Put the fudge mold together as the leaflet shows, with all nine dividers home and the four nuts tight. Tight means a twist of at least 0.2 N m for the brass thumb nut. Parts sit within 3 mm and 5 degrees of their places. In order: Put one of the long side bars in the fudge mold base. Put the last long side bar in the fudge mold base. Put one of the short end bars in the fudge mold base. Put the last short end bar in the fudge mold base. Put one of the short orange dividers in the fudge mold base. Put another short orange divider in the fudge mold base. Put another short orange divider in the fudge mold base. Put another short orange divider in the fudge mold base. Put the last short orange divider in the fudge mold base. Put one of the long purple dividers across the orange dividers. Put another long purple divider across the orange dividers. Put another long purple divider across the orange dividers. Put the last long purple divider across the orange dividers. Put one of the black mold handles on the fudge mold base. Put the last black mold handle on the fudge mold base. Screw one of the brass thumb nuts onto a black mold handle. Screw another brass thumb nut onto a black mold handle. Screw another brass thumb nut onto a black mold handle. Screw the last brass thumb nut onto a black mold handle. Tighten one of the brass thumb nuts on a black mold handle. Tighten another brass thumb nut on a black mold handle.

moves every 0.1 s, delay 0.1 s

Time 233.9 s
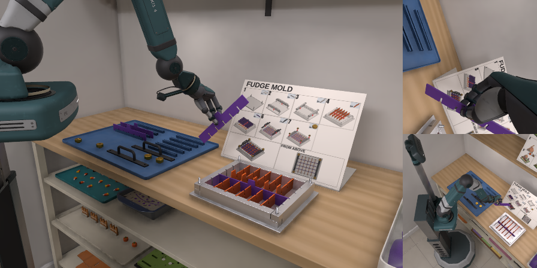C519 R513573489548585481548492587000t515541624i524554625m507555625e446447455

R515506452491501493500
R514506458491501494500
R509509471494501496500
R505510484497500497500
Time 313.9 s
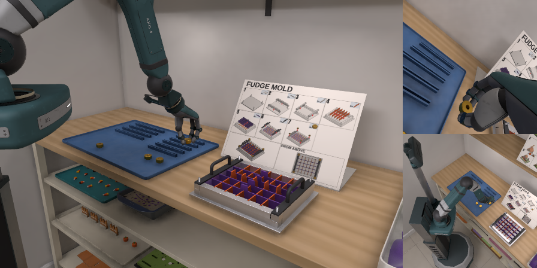C519 R493592503500600500578500562020t515530624i524565625m506565625e447459459

R555496473499510500500
R553496474500509499500
R550497475500509499500
R546499478500508500500
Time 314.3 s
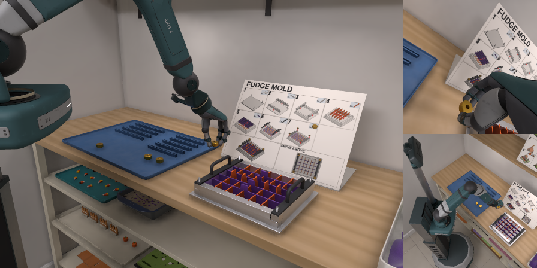C519 R515591492500600500587500550020t515530624i524565625m506565625e455463452

R540500481500507500500
R527504486500504499500
R514507492500502499500
R505506496
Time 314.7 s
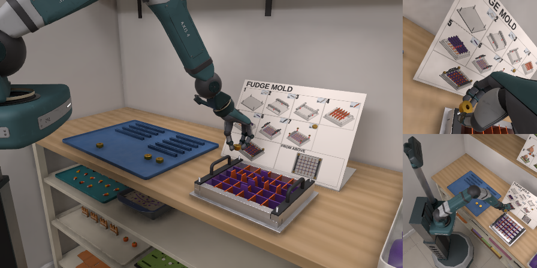C519 R529592486500600500591500543020t515530624i524565625m506565625e460468449

hold
hold
hold
R500504501
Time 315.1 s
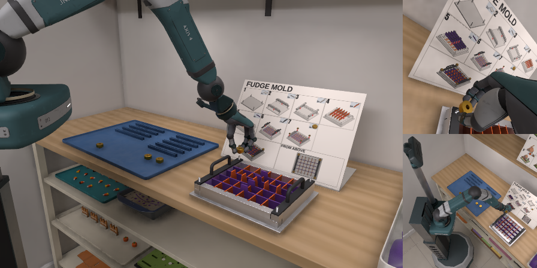C519 R530593485500600500591500542020t515530624i524565625m506565625e460468449

R500509502
R500511501
R500508500
R499505499
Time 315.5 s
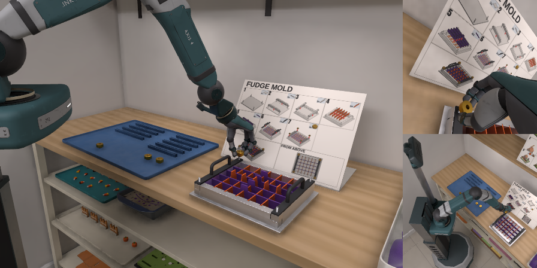C519 R530597486500600500591500542020t515530624i524565625m506565625e461471450

hold
hold
hold
R500501500499497498500
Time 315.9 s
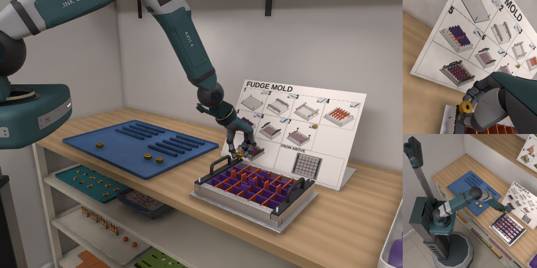C519 R530597486500600500591500542020t515530624i524566625m506565625e462471450

R500502500498496497500
R500501499499497498500
R500500499
hold
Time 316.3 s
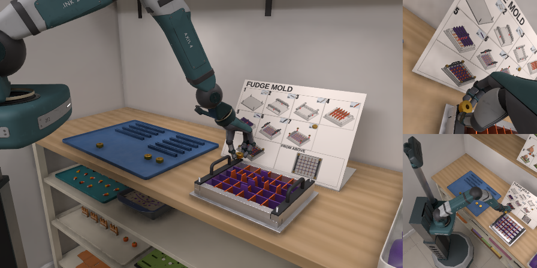C519 R530598486503600498589498546020t516530624i524566625m506565625e462472450

R500500499500500500500
Rt500507499i499496500m500496499
R501500499501502501500t500502500i500499500m500499500
R502500501502504503500t500499500i500501500m500501500
R499500506501502503500
R494500512501499501500
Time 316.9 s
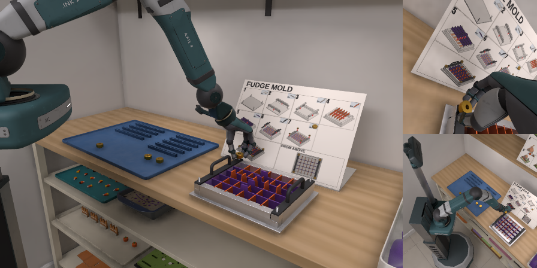C519 R530598486500600500590500543022t515528625i524566625m506565625e462472450

R489500509500498500500i500499500
R488501500i500498500
R495501490500501500500m500497499
R503501483500503500500
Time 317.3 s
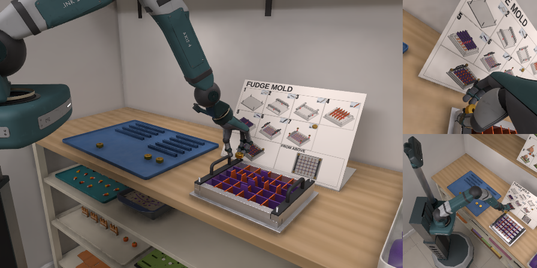C519 R527598489500600500589500545025t516529624i524565625m507573626e461471451

R505501478500504501500m499490497
R505501478500504501500m499488497
R512502488500503501500i498492498m499490497
R518502500i497488497m500497499
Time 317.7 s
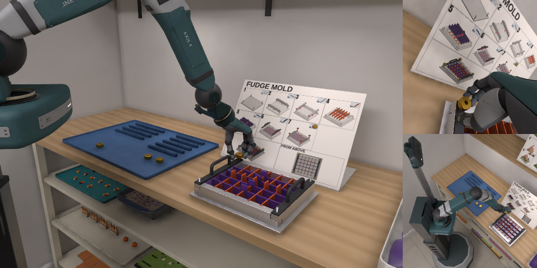C519 R530598482500600500592500540025t516529624i526574626m506564624e462471448

R512501512500499500500i498489498m500502501
R500500518500497500500t500498500i499498500m500504502
R493499521500496500500i500502501
R491499521500496499500t507502500
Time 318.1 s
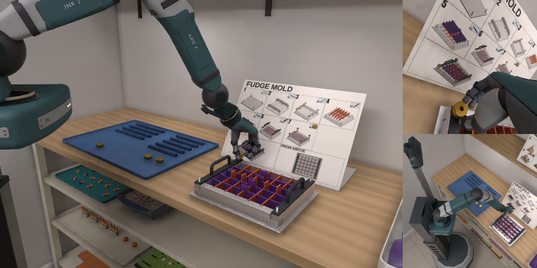C519 R532598486499600500591501542025t508523624i523562624m506565625e462473450

R486500512500497499500t510507500i501503501
R482500497t507509499
R489500485500502500500t502503500m500501500
R502499480500504500500t498500500i500501500
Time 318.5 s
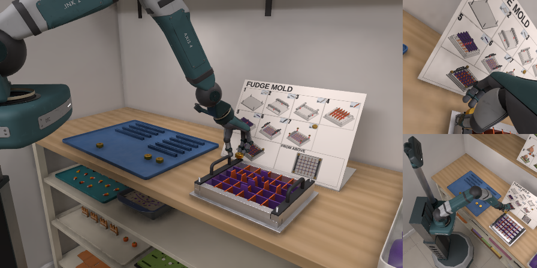C519 R527598490501600500589499545025t518528624i524565625m506570626e460471451

R506501477500504501500m500494498
R506501477500504501500m500491497
R513501487500503501500i498495499m500492497
R520502499i497490498m500497499
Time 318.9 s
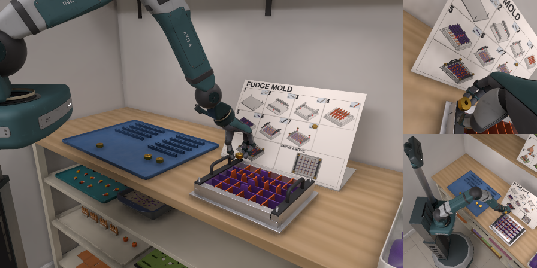C519 R530598482500600500592500540028t516528624i526574626m507566625e462471448

R513501511500499500500i498492499m500501501
R500499518500497500500i500499500
R493498520500496499500t501500500
R491499520500496499500t506503500
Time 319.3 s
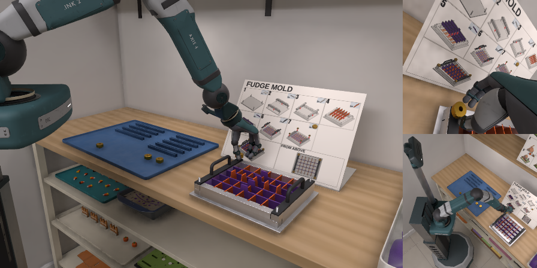C519 R533598486499600500591500542028t508523625i523565625m507566625e462473450

R485501511500497500500t509507499i500501500
R481501498t508510499i500501500
R489500486500502500500t503505499
R501499481500504500500t499501500
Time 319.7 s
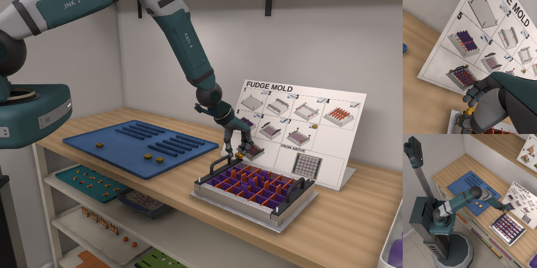C519 R527598489500600500589500545026t517528624i524566625m507570627e461471451

R506501478500504500500t498499500
R506501478500504500500m499491497
R512501488500503501500i499494499m499492497
R518501500i498491499m499498499
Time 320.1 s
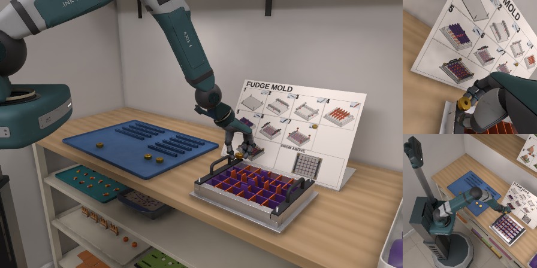C519 R530598482501600500592499540027t516528624i525574626m507566625e462471448

R511501512500499500500i499492499m500501501
R499501518500497500500i500499500
R493500520500496500500i500501500
R492500520500496500500m500501500
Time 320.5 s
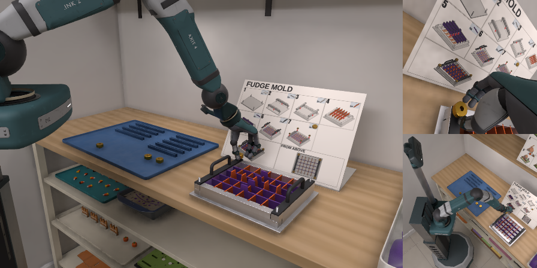C519 R532598487499600500591500542027t509523624i524565625m506566625e462473450

R487500510500497499500t507506500
R483500496t506508500
R490499486500502500500t502503500
R502499481500504500500t499500500
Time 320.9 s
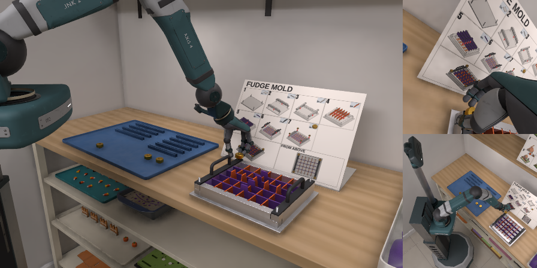C519 R527598489501600500589499545026t517528625i524566625m507571626e461471451

R507500478500504501500m499493498
R507500478500504501500m499491498
R512500488m500493498
R518501501i498491499m500499500
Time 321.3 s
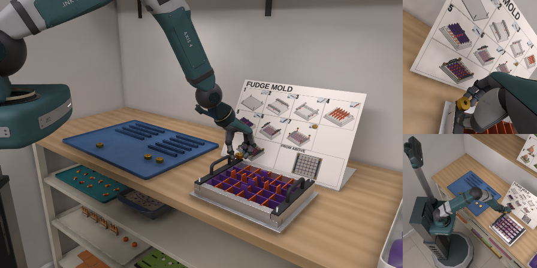C519 R530598482500600500592500540027t515527624i525573626m506566625e462471448

R512501512500499500500i499493499m500501500
R499500517500497500500i500499500
R493499519500496499500
R492500520500496500500t506502500i500502500m500501500
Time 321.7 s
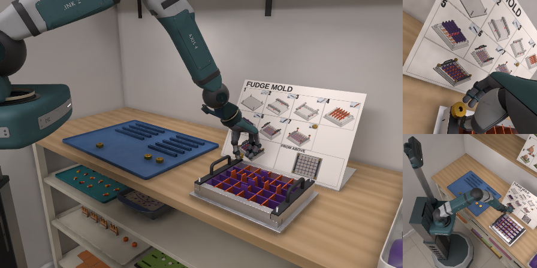C519 R533598486500600500591500542027t509523625i523565625m506566625e462473450

R486500511t508506499
R481500497t508509499i500501500
R489500486500501499500t503505499
R502500481500503500500t500501500
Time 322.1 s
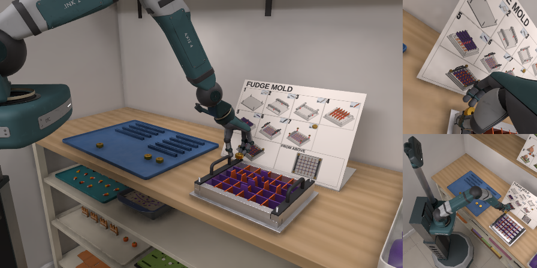C519 R527598489500600500589500545027t517527624i523566625m507572626e461471451

R507502478500505501500t498499500m499493498
R507501478500505501500m499491498
R512501487i499494499m500493498
R519502500i498491498m500499500
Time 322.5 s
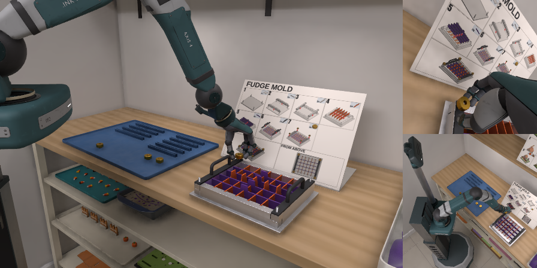C519 R530598482500600500592500540027t516527624i525573626m506566625e462471448

R512500512500498500500i499494499
R499499518500497500500i500499500m500502501
R492499520500496499500i500501501
R491500520500496499500m500501500
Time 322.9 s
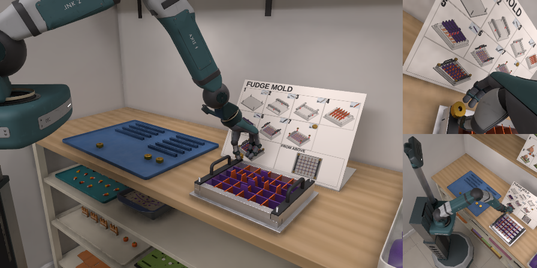C519 R533598486500600500591501542028t509523624i523565625m506566625e462473450

R486500511t508507500i500501500
R482499498t507509500
R489499487500502500500t503505500
R501500482500503500500t499501500m500499500
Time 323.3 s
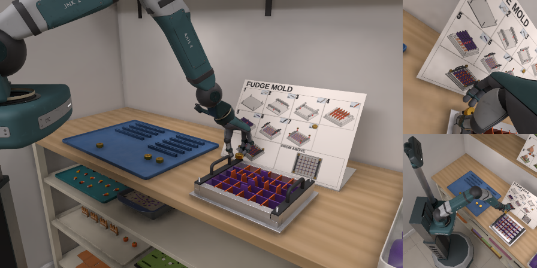C519 R527598489501600500589499545026t517528624i523566625m506571626e461471451

R506502478500504501500t498499500m500493499
R507501477500505501500m500491498
R512502486m500493498
R519502498i499491499m500499499
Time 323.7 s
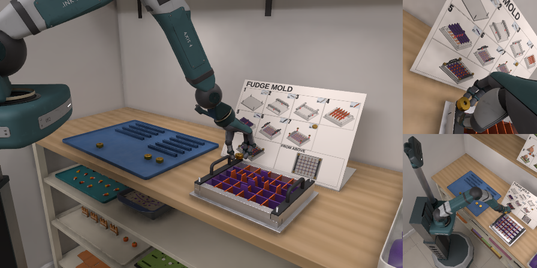C519 R530598482500600500592500540027t515527624i525573626m507566625e462471448

R516501504i499494499m500501500
Ri500499500m500502501
Ri500501500
hold
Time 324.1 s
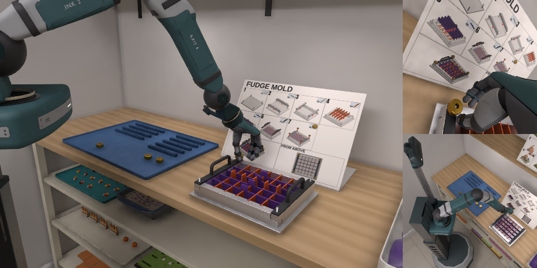C519 R535599483500600500592500539024t515527625i524565625m507566625e464473448

R500500501
R497499508500498500500
R493498516500497500500
R492498521500496500500
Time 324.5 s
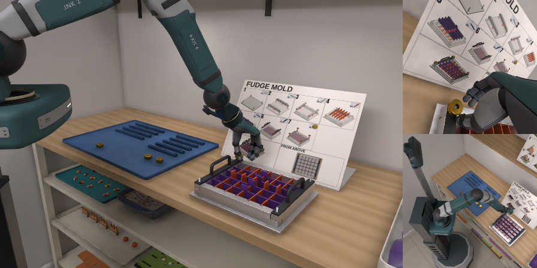C519 R534598484500600500591500541025t513526624i524566625m507567626e463473449

R492499521500496500500t505502500
R485499511t509506500
R481499497t508510499
R490499486500502500500
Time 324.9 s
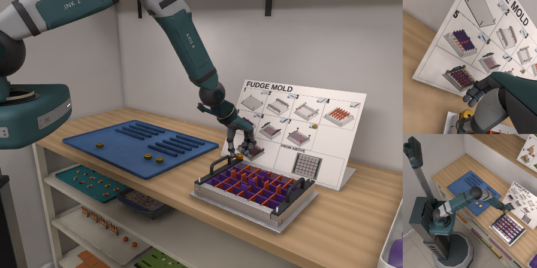C519 R529598490500600500589500545027t515525625i524566625m507567626e461471451

R502500481500503500500t500501499
R506502478500504500500t498499500m499493498
R505501478500504500500m499492497
R512501488500503501500m499494497
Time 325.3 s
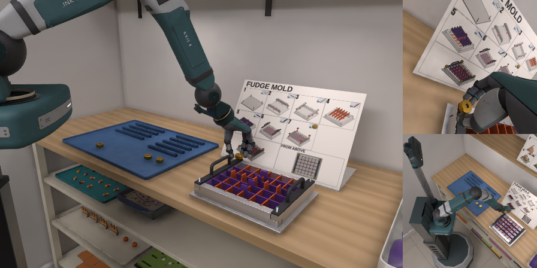C519 R529597484501600500591499541028t516527624i525573626m507568626e462470448

R520502502i498491498m500499499
R513501513500499500500i499494499m500501501
R499500518500497500500i500499500m500502501
R492500520500496500500
